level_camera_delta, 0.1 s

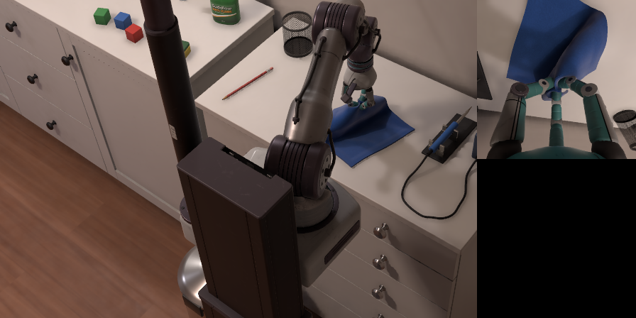R 145 1359 1371, 0 100 0, -55 0 84, 4, tips 0 -9 120, 7 4 120, -8 4 120. Camera 1443, -8 74 67, 99 11 0

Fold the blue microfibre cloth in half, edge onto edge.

R510510484500500500508t500516490i479488482m521488483
